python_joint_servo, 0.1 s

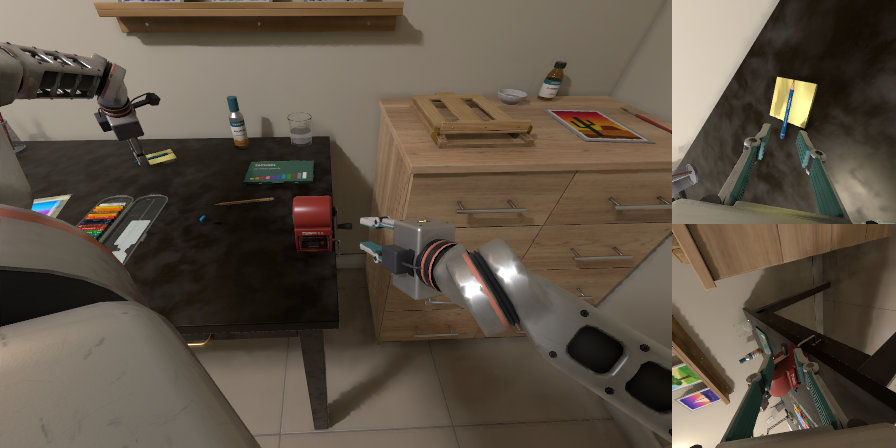R joints 98 2 -83 100 -156 53 -53, 577 278 83, 33 82 -47, -36 -35 -87, 35. L joints 12 107 -23 52 -90 57 120, 427 1021 49, 9 49 -86, -15 -85 -50, 45. Torso joints 118. Camera 246 58 447, 56 51 -65, 68 -73 0
right.servo_j([1.703, 0.039, -1.448, 1.737, -2.720, 0.919, -0.927])
right.gripper.move(0.035)
left.servo_j([0.209, 1.859, -0.406, 0.906, -1.565, 1.003, 2.101])
left.gripper.move(0.045)
torso.move(0.118)

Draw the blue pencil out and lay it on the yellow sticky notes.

right.servo_j([1.700, 0.039, -1.450, 1.735, -2.720, 0.917, -0.926])
left.servo_j([0.438, 2.015, -0.692, 1.150, -1.518, 0.963, 2.236])
left.gripper.move(0.070)
